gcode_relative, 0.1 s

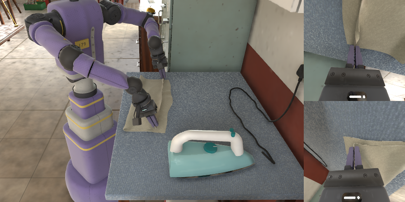R 507 -2 26, 32 27 -91, -70 -58 -42, 2. L 278 296 29, 20 16 -97, -74 -62 -25, 2. Camera 999 -514 616, -58 59 -57, 71 70 0

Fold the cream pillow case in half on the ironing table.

T1 G91 G1 X0.0 Y0.0 Z0.0 A0.0 B0.0 C0.0 S0.0
T2 G91 G1 X0.0 Y0.0 Z0.0 A0.0 B0.0 C0.0 S0.0
